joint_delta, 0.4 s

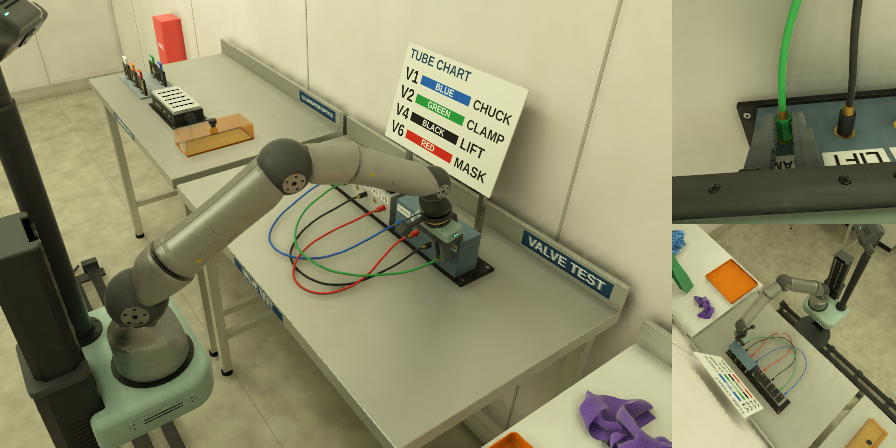R joints 22 45 18 74 -13 48 -3, 709 -124 69, 25 0 -97, 1 100 1, 14. Torso joints 477. Base. Camera -93 -887 907, 45 69 -57, 83 -55 0

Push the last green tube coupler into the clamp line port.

R492520498463498512500486
